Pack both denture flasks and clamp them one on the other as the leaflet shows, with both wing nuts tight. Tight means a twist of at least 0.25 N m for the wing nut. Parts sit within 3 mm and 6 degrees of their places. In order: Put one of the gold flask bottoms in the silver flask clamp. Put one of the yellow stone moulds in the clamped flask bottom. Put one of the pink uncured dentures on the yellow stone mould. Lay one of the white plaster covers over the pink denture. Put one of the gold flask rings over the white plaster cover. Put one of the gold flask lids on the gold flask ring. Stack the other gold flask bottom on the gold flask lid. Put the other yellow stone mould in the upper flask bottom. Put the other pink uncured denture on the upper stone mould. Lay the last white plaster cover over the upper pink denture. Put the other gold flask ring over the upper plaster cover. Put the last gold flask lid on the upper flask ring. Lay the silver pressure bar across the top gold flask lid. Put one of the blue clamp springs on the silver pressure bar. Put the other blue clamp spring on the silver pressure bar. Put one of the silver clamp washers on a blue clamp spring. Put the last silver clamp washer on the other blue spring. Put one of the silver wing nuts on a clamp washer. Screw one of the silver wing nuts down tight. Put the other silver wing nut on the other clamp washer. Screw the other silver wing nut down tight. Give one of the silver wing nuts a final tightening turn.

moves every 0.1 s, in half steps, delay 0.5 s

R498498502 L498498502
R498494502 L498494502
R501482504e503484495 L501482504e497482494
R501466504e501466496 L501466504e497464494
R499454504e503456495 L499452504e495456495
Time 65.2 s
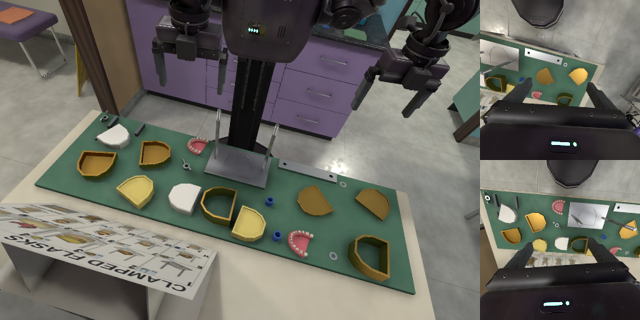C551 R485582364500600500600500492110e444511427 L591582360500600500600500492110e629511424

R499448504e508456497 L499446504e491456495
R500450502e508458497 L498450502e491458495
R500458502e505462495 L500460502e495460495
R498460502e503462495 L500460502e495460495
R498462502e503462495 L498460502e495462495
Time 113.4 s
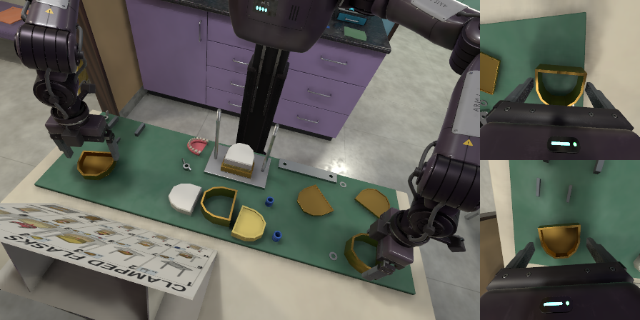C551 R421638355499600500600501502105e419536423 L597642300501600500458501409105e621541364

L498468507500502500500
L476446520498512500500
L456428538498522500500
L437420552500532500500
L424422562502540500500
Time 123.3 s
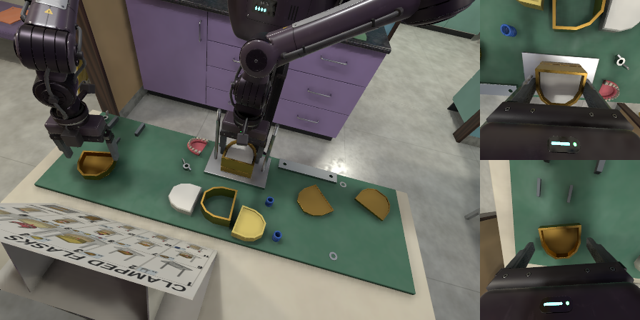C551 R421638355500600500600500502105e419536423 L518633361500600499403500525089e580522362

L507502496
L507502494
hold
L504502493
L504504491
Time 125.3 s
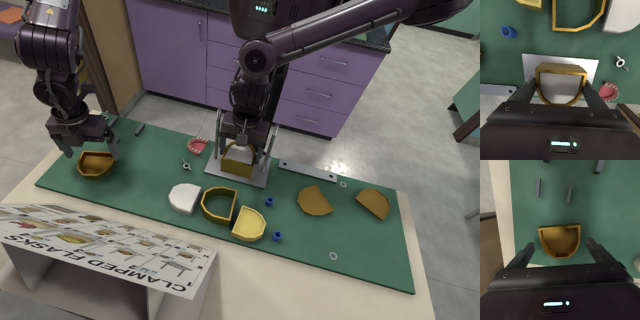C551 R421638355500600500600500502105e419536423 L517633361500600499403501525089e579522362

L503500512
L505500513
L506502515
L508502515
L509502512
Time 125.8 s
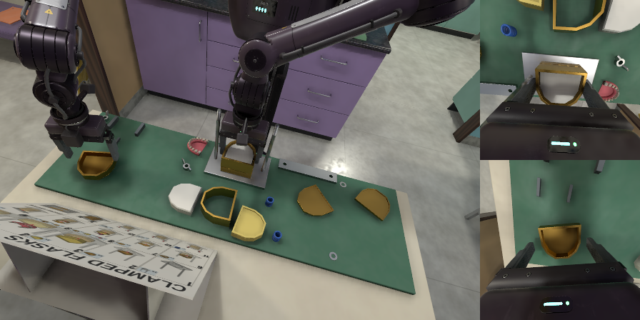C551 R421638355500600500600500502105e419536423 L517633361500600499403501524089e580522362

L510502508
L508502506502500500500
L507504502502498500500
L506504501502496500500
L504502501
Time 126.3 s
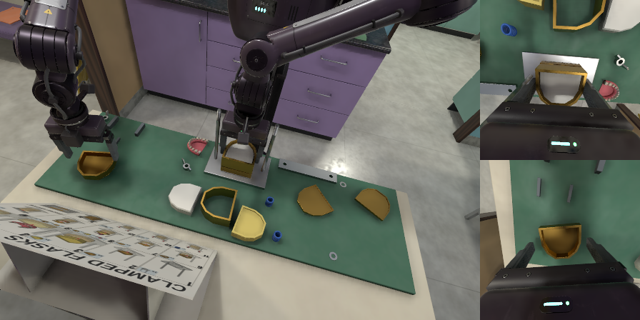C551 R420638355500600500600500502105e419536423 L518633362499600498403500525089e581522362

L502502500
hold
L504502501500500502500
hold
L505502503
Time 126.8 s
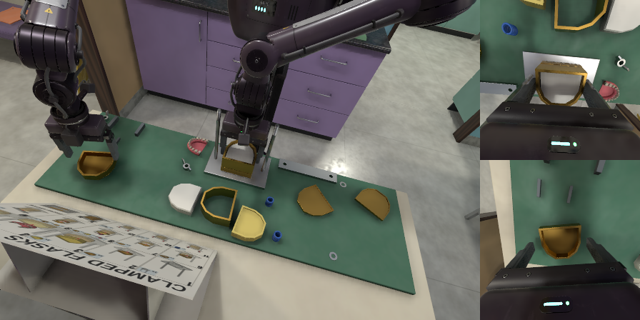C551 R421637355500600500600500502105e419536423 L518633361500600499403500523089e581522362

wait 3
L504502501
L506502499
L505502497
L505500495
L504502493
L504502493
L502502491
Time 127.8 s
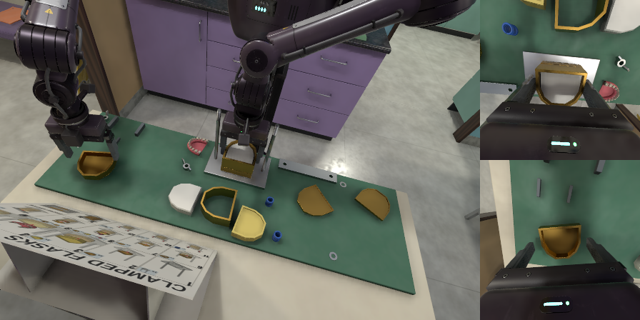C551 R421638355500600500600500502105e419536423 L518633361500600499403500523089e581522362

L502500489
hold
L500502490
L497502488
L497500488
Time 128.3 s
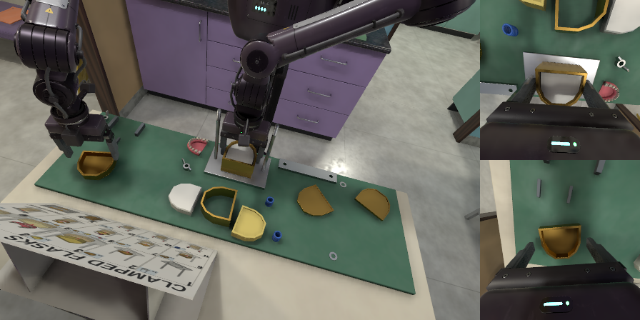C551 R421637355500600500600500502105e419536423 L518633361500600500403500523089e581522362

L498500492
L499500496498498500500
hold
hold
L494498501
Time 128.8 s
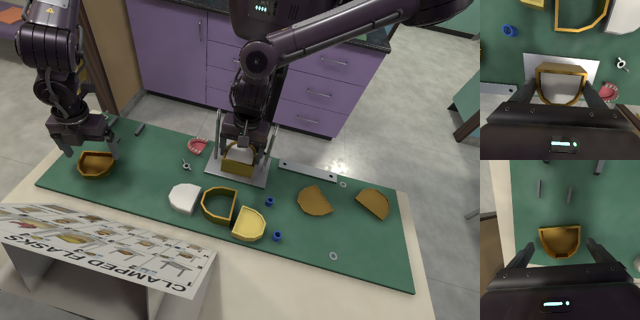C551 R421637355500600500600500502105e419536423 L518633361501600501403500523089e580523362

L491496504
L493492504
L495494505
L495496505
L494498508
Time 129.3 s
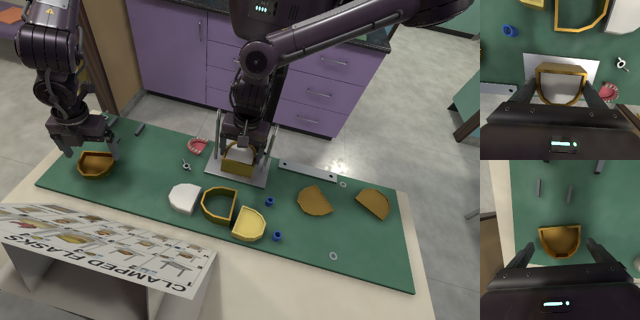C551 R421638355500600500600500502105e419536423 L518633361501600501403501523089e580523362

L494498508
L496498509
L497500511
L495500512
L497500511
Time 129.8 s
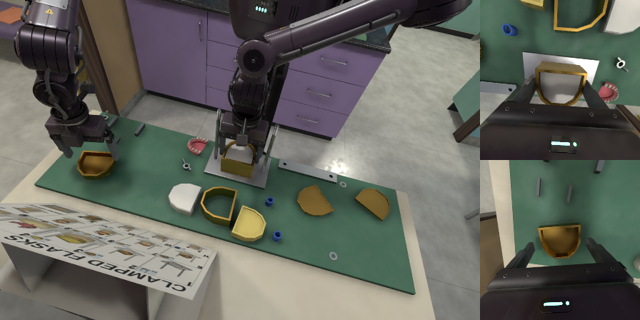C551 R421638355500600500600500502105e419536423 L517633361501600500403501522089e579523362

L499500513
L500500510
L502500508502502501500
L503500505
L505500503
L504500501502500500500
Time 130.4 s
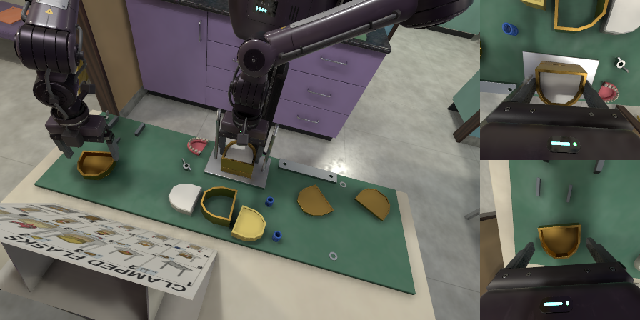C551 R421638355500600500600500502105e419536423 L517633361501600499402501522089e579523362

L503502505502498500500
hold
L503504505
L503504503502500500500
L503502503502502500500
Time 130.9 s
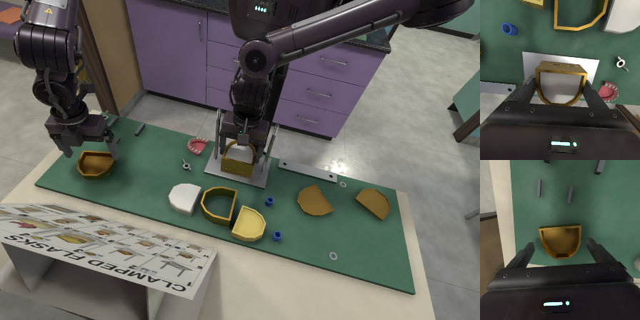C551 R420638355500600500600500502105e419536423 L517633361500600499403500523089e580523362

L503502503502504500500
hold
L504500501
hold
L504502501
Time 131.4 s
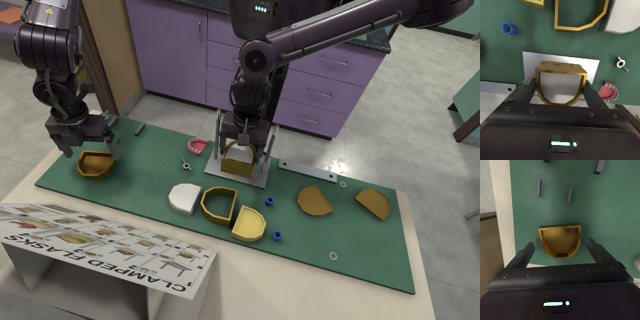C551 R421638355500600500600500502105e419536423 L518633361500600500403500522089e580523362

L506502501
L508502498
L507500496
L505502495
L505502495
L502502493
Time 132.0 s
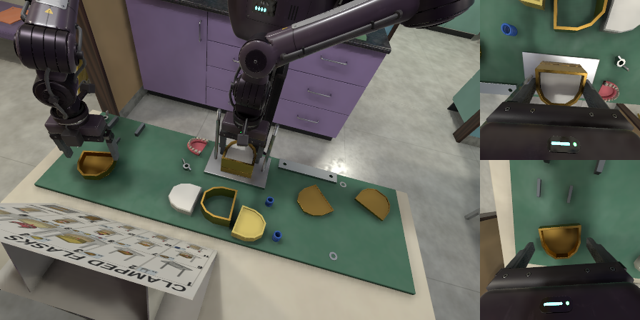C551 R421638355500600500600500502105e419536423 L518633361500600500403500524089e580523362

L502502491
L500500492
L500500492498500500500
L498502492
L496500491
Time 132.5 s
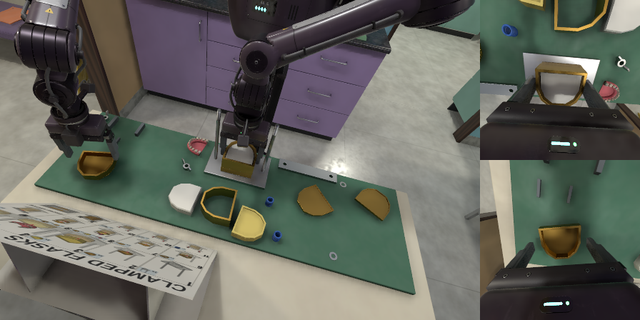C551 R421637355500600500600500502105e419536423 L518633361501600500403500524089e581523362

L494500493
L493500496
hold
L495500497
L498500500
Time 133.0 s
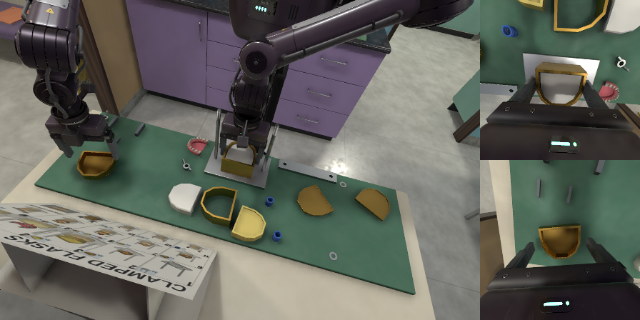C551 R421637355500600500600500502105e419536423 L518633361501600501403500524089e580523362

L500498502
L502498501500502500500
L505498503
L505500503
L505500505500500500500
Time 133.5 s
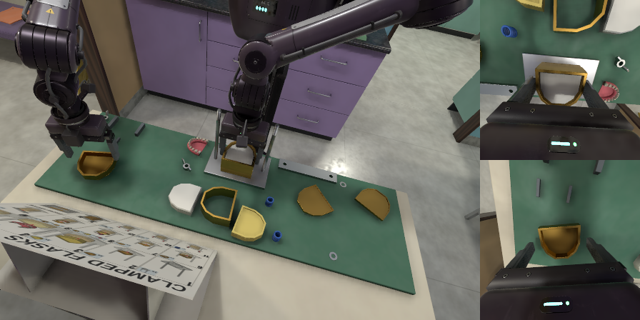C551 R421638355500600500600500502105e419536423 L517633361501600500403501524089e580523362

L505500503500498500500
L504500501500500500500
L502502501500504500500
L500502502500502500500
L502502500500496500500
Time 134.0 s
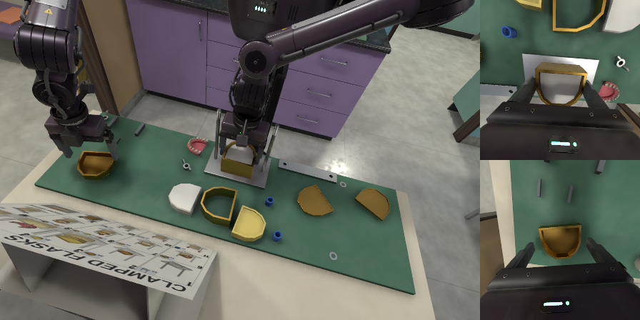C551 R420638355500600500600500502105e419536423 L517633361500600500403500525089e580523362

L502500500500492500500
L500500500
L500502502500502500500
L502502501500508500500
L502500500
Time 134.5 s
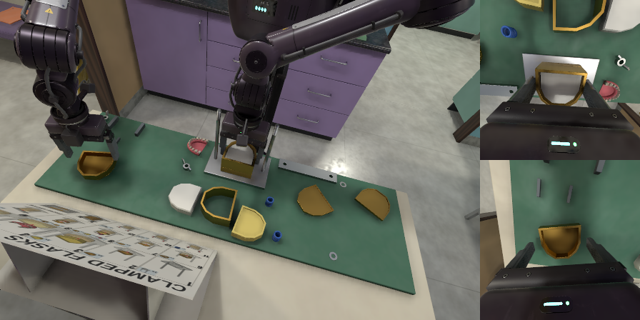C551 R421637355500600500600500502105e419536423 L518633361500600500403500526089e581523362

L502500500500498500500
L502502501500492500500
L502500500
L502500500500502500500
L502502500500506500500
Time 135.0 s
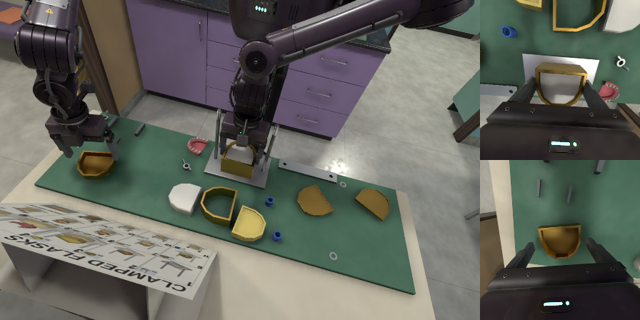C551 R421638355500600500600500502105e419536423 L518633361500600500403500526089e580523362

L500502500500506500500
L500500500500500500500
L502500500500498500500
L500500500500496500500
L500502502500494500500
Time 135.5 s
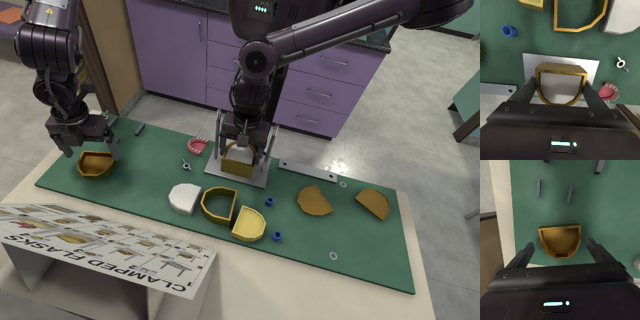C551 R421638355500600500600500502105e419536423 L518633361500600500403500524089e581523362

L500500502500498500500
hold
L502500501500502500500
L503502503500506500500
L503500503
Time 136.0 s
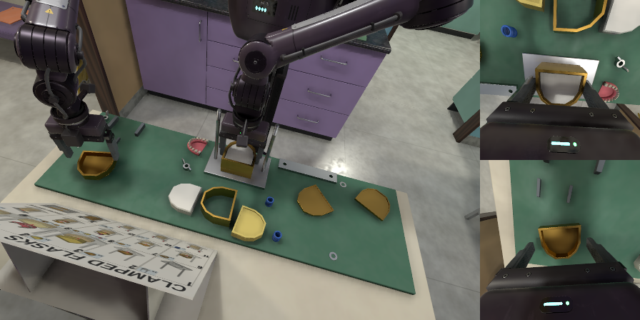C551 R421638355500600500600500502105e419536423 L517633361500600500403500524089e580523362

L505500503500500500500
L506500501500496500500
L507500502500494500500
L504502501
L504502499500504500500
L502500500500508500500
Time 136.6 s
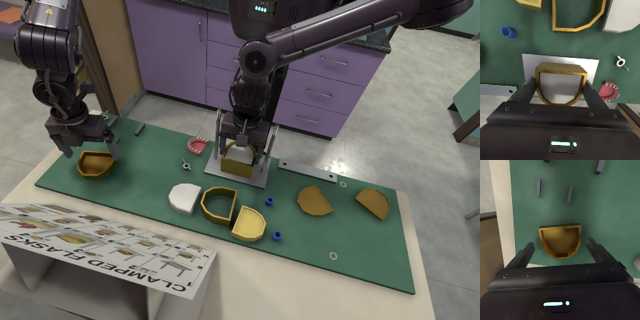C551 R421638355500600500600500502105e419536423 L517633361500600500403501525089e580523362

L501500498500504500500
L500500498500496500500
L498502499500492500500
hold
hold
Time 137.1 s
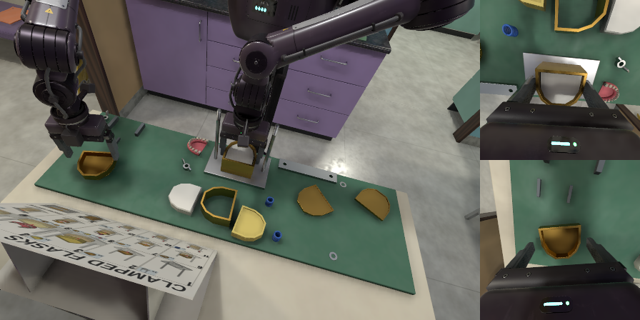C551 R421637355500600500600500502105e419536423 L518633361500600500403500524089e581523362

L502496500500500500500
hold
hold
hold
L502496501
